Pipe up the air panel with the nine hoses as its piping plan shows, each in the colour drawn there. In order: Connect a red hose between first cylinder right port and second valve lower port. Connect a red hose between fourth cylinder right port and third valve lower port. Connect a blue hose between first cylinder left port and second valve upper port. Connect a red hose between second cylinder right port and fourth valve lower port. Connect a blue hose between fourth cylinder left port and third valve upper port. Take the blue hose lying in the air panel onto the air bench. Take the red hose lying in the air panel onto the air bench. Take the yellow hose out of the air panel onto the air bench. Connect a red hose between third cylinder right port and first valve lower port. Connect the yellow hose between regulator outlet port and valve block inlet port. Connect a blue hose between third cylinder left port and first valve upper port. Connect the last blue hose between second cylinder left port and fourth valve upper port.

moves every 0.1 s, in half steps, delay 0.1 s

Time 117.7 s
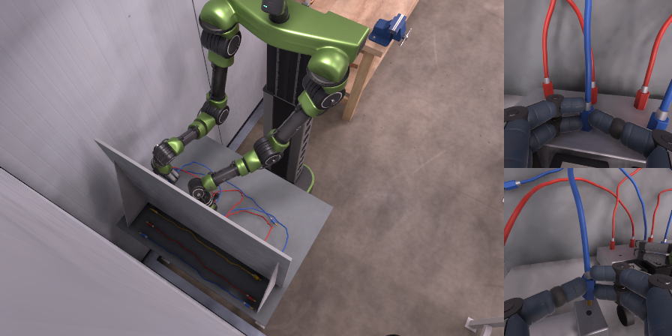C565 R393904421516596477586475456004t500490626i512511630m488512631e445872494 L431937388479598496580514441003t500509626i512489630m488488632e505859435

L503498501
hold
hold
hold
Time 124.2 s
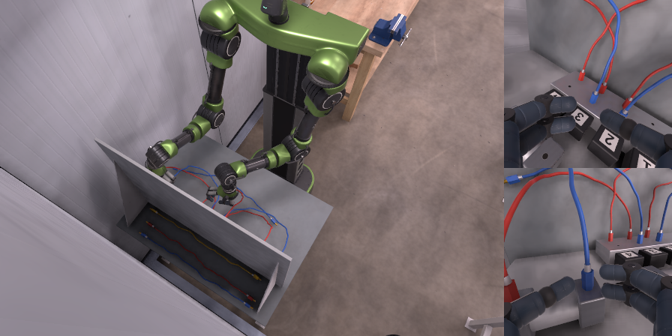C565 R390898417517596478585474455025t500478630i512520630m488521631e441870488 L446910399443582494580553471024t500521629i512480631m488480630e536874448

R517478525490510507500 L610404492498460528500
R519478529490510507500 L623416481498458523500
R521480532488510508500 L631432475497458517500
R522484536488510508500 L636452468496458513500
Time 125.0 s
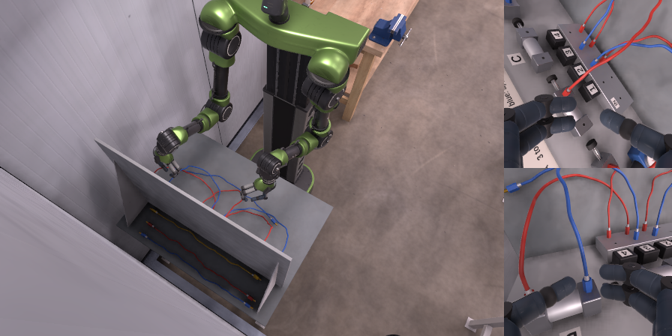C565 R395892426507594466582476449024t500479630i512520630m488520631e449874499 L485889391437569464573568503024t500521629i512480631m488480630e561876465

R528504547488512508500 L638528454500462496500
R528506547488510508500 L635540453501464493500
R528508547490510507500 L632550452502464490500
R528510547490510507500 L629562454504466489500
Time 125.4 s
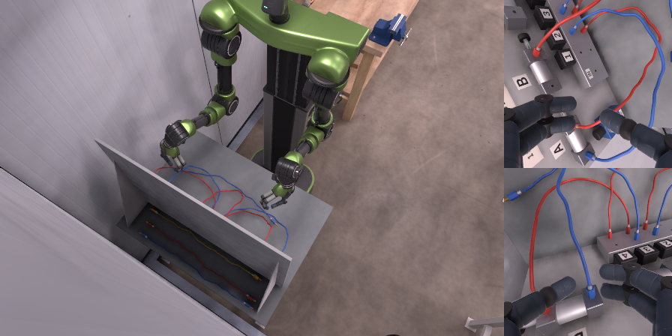C565 R399893433500592460580476445024t500479630i512520630m488520631e455876509 L507894383446570453572567518024t500521629i512480631m488480630e565874475

R528514547490508507500 L626570453505466488500
R528516547489508505500 L621578455507466487500
R527518545491508504500 L618582455507466487500
R527518545492508506500 L612590455509464487500
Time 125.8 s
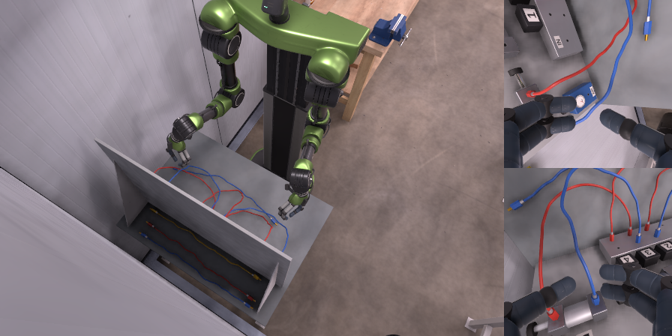C565 R403895440495589455578476443024t500479630i512520630m488520631e462876520 L527905375459574447571563533024t500521629i512480631m488480630e561873480

R527520545492508506500 L608596457513464485500
R527520545492508506500 L601604461514464484500
R526522543491508504500 L595610462516464483500
R526522543491506504500 L586618466520462481500
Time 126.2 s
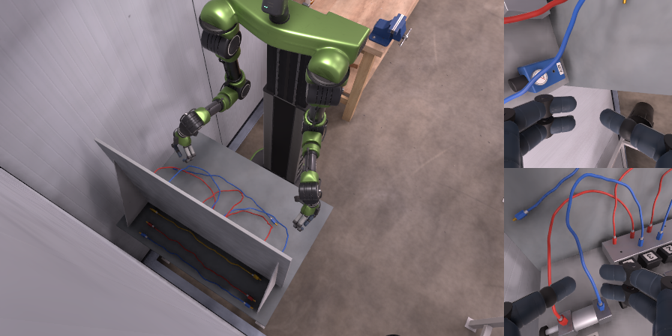C565 R408899448489587451576475440024t500479630i512520630m488520631e471874533 L546922368477581446566554553024t500521629i512480631m488480630e555875474

R526524543494506505500 L574620470521460480500
R526524543494506505500 L557614476522462482500
R525526541494506505500 L542602481523466484500
R525526541494506505500 L528590488522470487500
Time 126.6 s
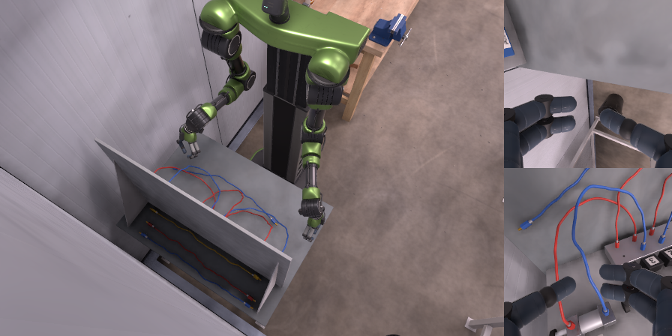C565 R411902453486585449575475439024t500479630i512520630m488520631e476872541 L556939364494588452559542569024t500521629i512480631m488480630e554876466

R525526541493506504500 L512576496519476488500
R521524538493506504500 L484552512515486490500
R520522535493506504500 L454530529512498492500
R517516530 L420516546510508493500
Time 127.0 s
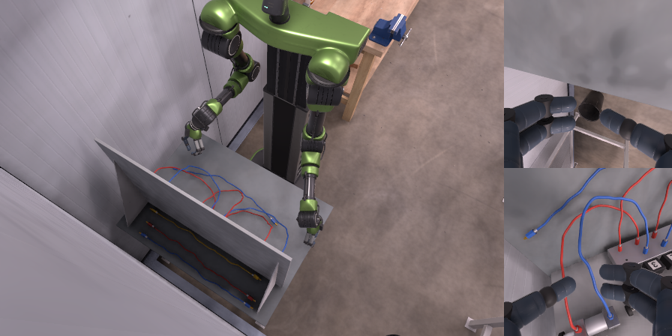C565 R415906459482582446573475437024t500479630i512520630m488520631e481867551 L557951364505592461552531580024t500521629i512480631m488480630e554876455

R512512523 L396510561508516494500
R507508514498502501500 L381510570510520493500
L376510573510522493500
R502502504 L373510572512522492500
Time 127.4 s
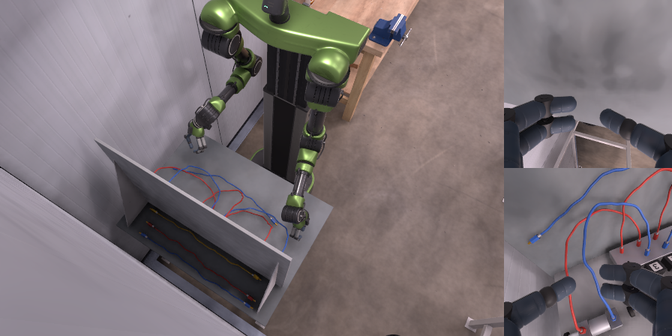C565 R416908462480581445573474436024t500479630i512520630m488520631e484864556 L541953373506594466559524577024t500521629i512480631m488480630e554876458

L372510570512524492500
L381510566512522492500
L393508560512522492500
L413506550509518496500
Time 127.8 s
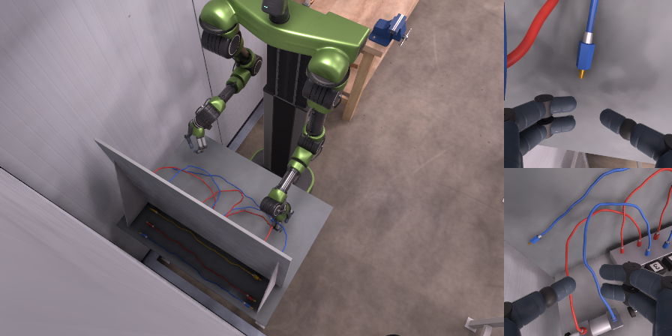C565 R416909462480581445572474436024t500479630i512520630m488520631e484864556 L521955384508595470569517570024t500521629i512480631m488480630e553876456

L434504537507514496500
L460502522
L479502512
hold
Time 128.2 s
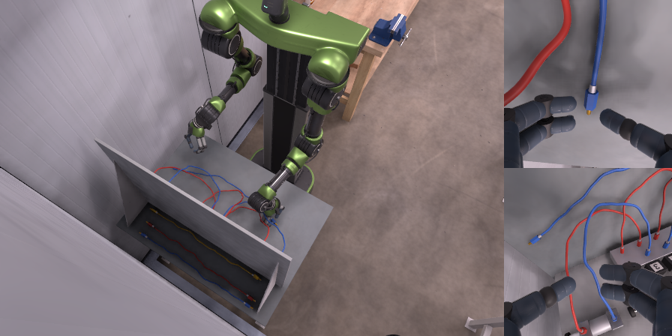C565 R416909462480581445572474436024t500479630i512520630m488520631e484864556 L511956389508596473574512566024t500521629i512480631m488480630e550876454

hold
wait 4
R498500501
hold
Li500501500
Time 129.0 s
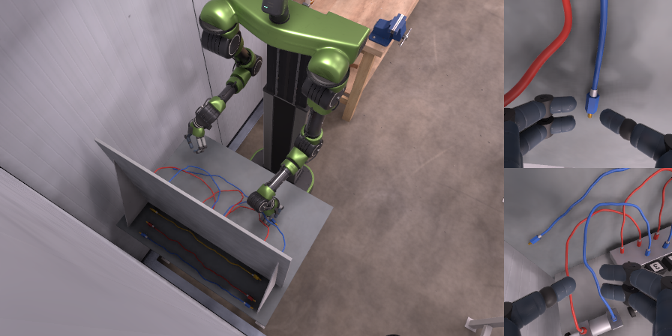C565 R416909462480581445572474436024t500479630i512520630m488520631e484864556 L511956390507596473575512565024t500521629i512480631m488480630e550876453

hold
hold
L497512508503502496500
L495526512505502493500
L495532512507502492500
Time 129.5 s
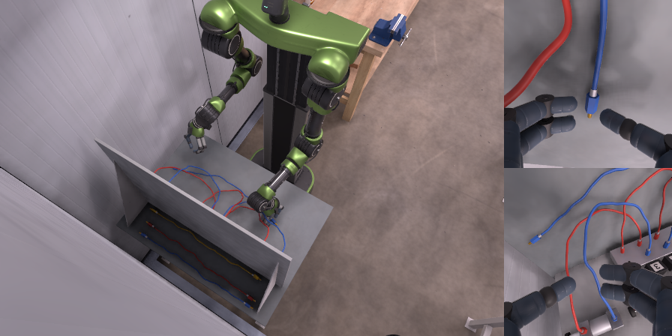C565 R416909462480581445572474436024t500479630i512520630m488520631e484864556 L511956390508596474575512565023t500521629i512481630m488480630e550876453

L497530508505500493500
L504520512503496496500i500499500
L511510521501490497500
L521504538500482500500
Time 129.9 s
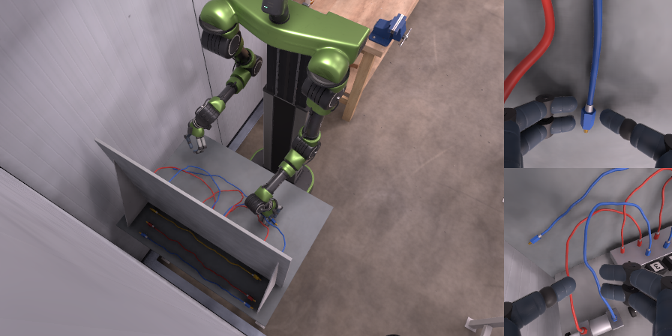C565 R416909462480581445572474436024t500479630i512520630m488520631e484864556 L510961391511597477575507566023t500521629i512481630m488480630e547876450

L532502556500472500500
L539500570500466500500
L545500581500460500500t500501501i500500501
L545500585500458500500i500500501
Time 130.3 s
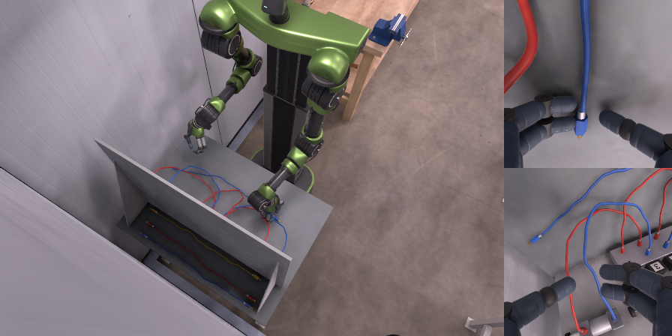C565 R416909462480581445572474436024t500479630i512520630m488520631e484864556 L514961399514597478566507575023t500520629i512480631m488480630e551876455

L544500588500456500500i500501500
L540500585500460500500t500502501i500500499
L537500578502462499500
L528498560500472500500
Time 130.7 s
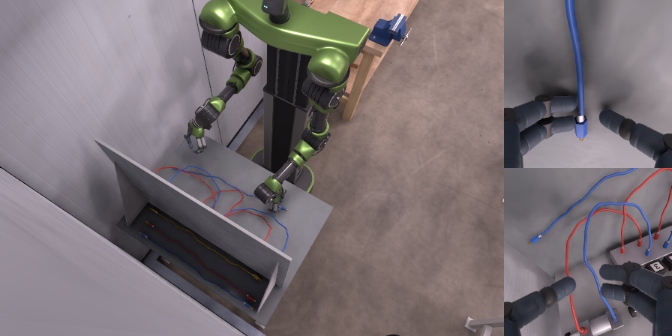C565 R416909462480581445572474436024t500479630i512520630m488520631e484864556 L521961412519596482547507588023t500520629i512480631m488480630e559876463

L518492540500480500500
L509478522495490503500
L503460510491496504500
L500444504487504509500t500499499
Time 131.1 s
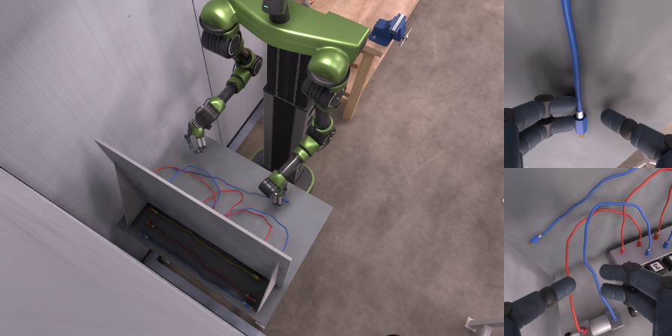C565 R416909462480581445572474436024t500479630i512520630m488520631e484864556 L524960420521596484536508593025t500522630i512480630m488480630e565875468

L497434504485510514500
L488418508479518521500
L479404511476522528500
L461392515472526529500
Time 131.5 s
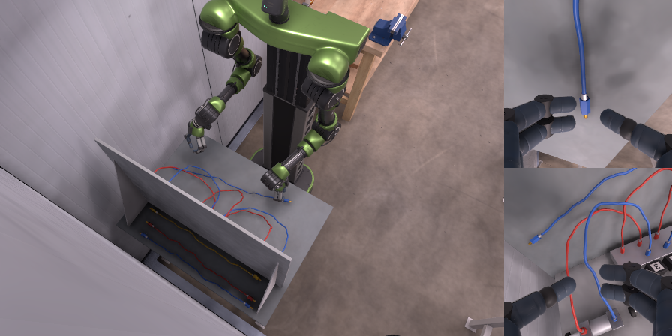C565 R416909462480581445572474436024t500479630i512520630m488520631e484864556 L523950420514596476538518591024t500521629i512480630m488480630e572873473

L444388517471528532500
L428388520471528532500
L415392522471526532500
L410404525474524529500
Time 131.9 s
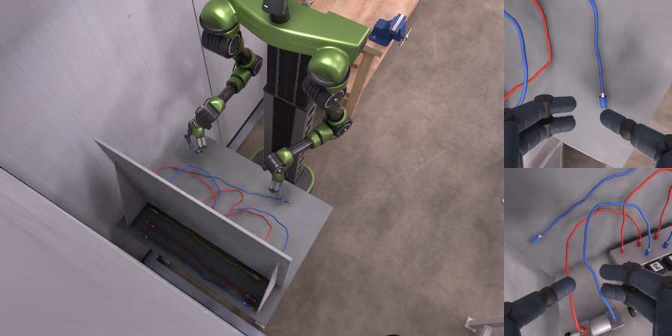C565 R416909463480581445572474436024t500479630i512520630m488520631e484864556 L515933423493592460546538580024t500521629i512480630m488480630e584869476

L413416523478522524500
L426436521483518520500
L443454515487512515500
L464472509
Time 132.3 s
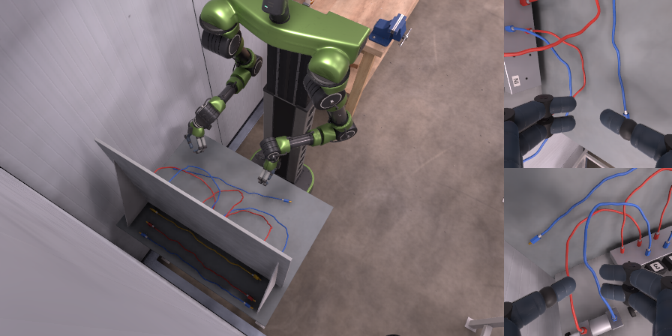C565 R416909462480581445572474436024t500479630i512520630m488520631e484864556 L501919426476584451549554568024t500521629i512480630m488480630e588869469

hold
L493494504499502503500
hold
hold
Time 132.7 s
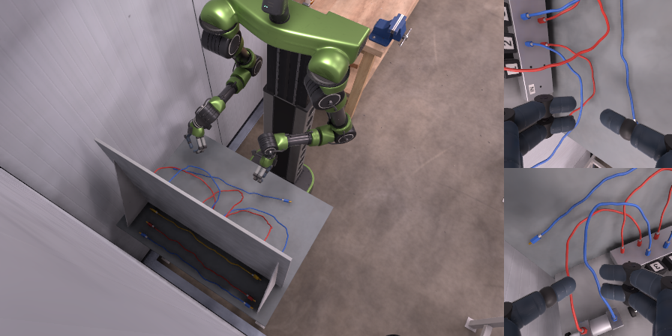C565 R416909462480581445572474436024t500479630i512520630m488520631e484864556 L497915427471581449549559565024t500521629i512480630m488480630e587870466

hold
hold
B497504498
B491512496
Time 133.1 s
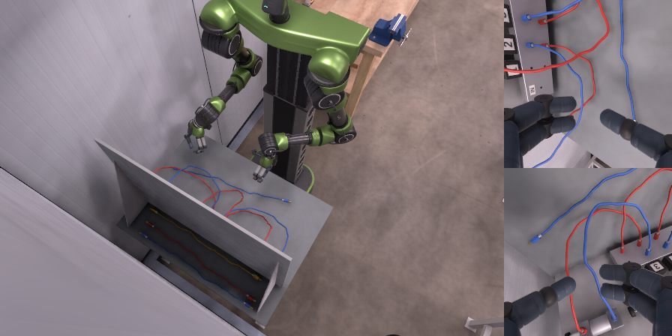C565 R416909463480581445572474436024t500479630i512520630m488520631e484864556 L497915427470581449549559565024t500521629i512480630m488480630e587870466

L504500500 B485522493
B479530490
B473537487
B468544485
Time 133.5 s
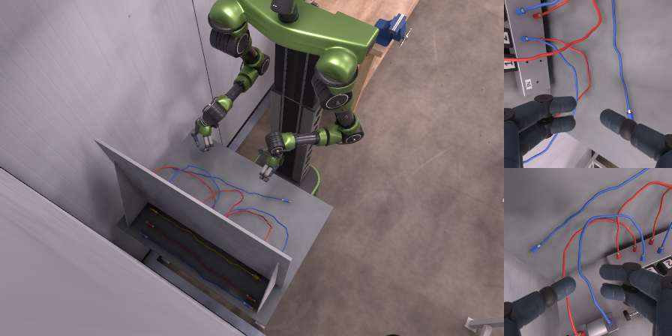C565 R427909466479581445571474434024t500479630i512520630m488520631e495864557 L506915428470581450550558564024t500521629i512480630m488480630e597869466

B465549483
B463552482
B462554481
B461555481
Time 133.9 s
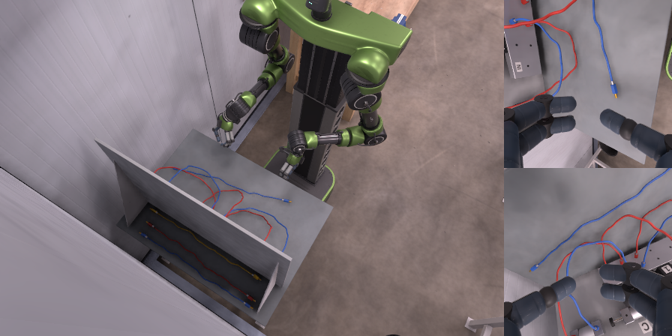C565 R452909472476581446567474431024t500479630i512520630m488520631e523864559 L530915430467581451553559561024t500521629i512480630m488480630e619870463

B461554481
B463552482
B466548483
B469543485
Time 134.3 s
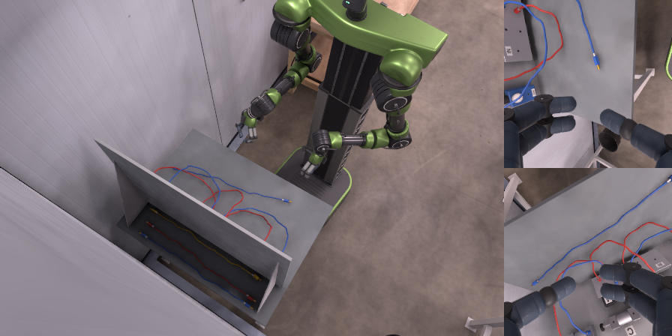C565 R479908477473581448563474427024t500479630i512520630m488520631e554864560 L554915431464581453557559558024t500521629i512480630m488480630e645870459

B474537487
R493502500500500500500 B479529490
B485521493
B491512496
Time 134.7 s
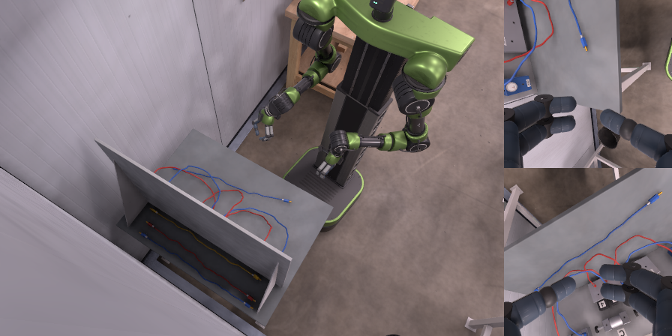C565 R497908479471581449561475425024t500479630i512520630m488520631e576864560 L570915431462581455558559556024t500521629i512480630m488480630e663870454

B497505497
L493500500 B499507494
B499516486
B497527477
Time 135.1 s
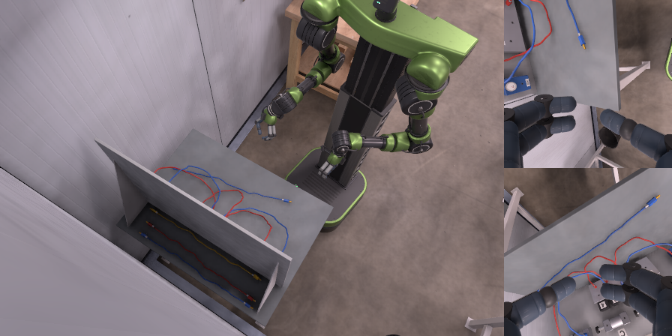C565 R498909480470581449559474424024t500479630i512520630m488520631e582864559 L571915430462581455560559555024t500521629i512480630m488480630e667870453

B496537470
B495545464
B495552457
B495557452
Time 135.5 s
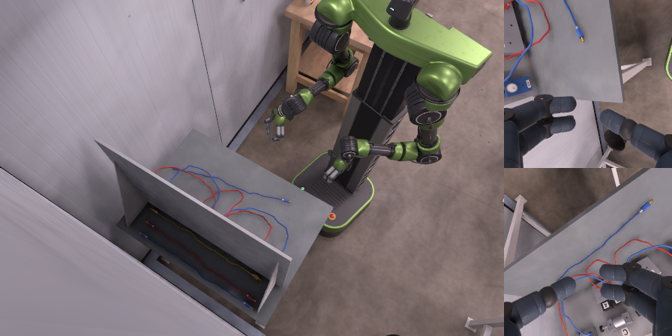C565 R511908480466581452552474419024t500479630i512520630m488520631e598864553 L578915423458581459565559549024t500521629i512480630m488480630e675869439

B495561449
B495563447
B495564447
B495563448
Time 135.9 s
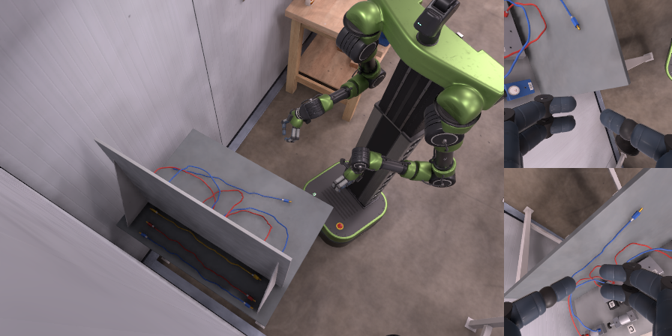C565 R529909478459581458539474412024t500479630i512520630m488520631e626864536 L587915412452581466571559538024t500521629i512480630m488480630e684870413

B495560450
B495555453
B495549458
B496542465
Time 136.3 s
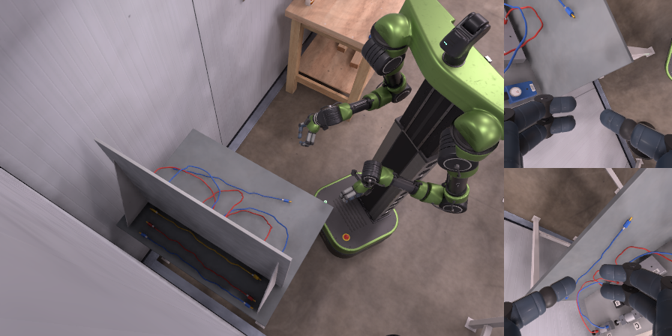C565 R546908473453581465526475407024t500479630i512520630m488520631e651864517 L594915399447581474576559528024t500521629i512480630m488480630e690870386

B496534472
B497525479
B498515487
hold
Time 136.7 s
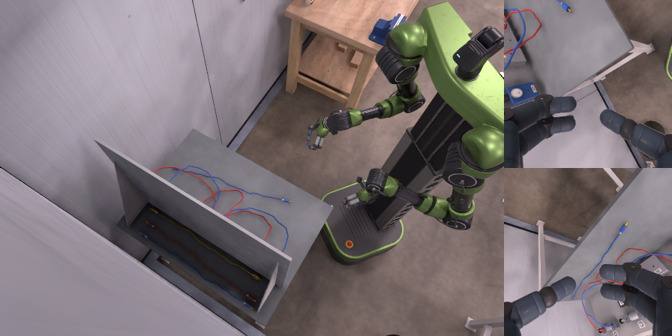C565 R555908469450581469518475405024t500479630i512520630m488520631e664864503 L596915392445581478578559522024t500521629i512480630m488480630e692870369

R497502505
hold
hold
hold
